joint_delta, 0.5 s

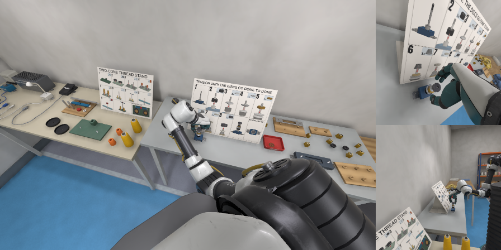R joints 16 2 95 -37 -107 77, 426 -346 93, 0 0 -100, 0 -100 0, 42, tips 15 18 124, 24 75 125, 6 76 125, -10 41 64, -22 39 58. Torso joints 440. Base. Head -32 50. Camera 58 -44 688, 54 -34 -77, -53 -85 0

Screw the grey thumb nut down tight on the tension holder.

R383582666705666166501t500500500i500500500m500500500r500500501l501500501 B500500500
